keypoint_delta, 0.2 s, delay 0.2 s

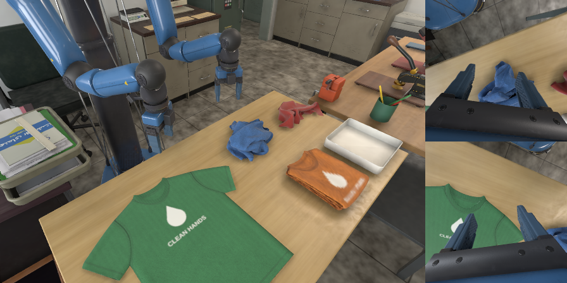R -153 506 574, 0 100 1, 30 -1 95, 73. L 64 518 857, 1 100 0, 98 -1 19, 73. Base. Camera 650, 0 66 75, 100 0 0

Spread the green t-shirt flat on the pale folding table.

R468514443524499502477500497 L473500422492500476503499523 B500500500
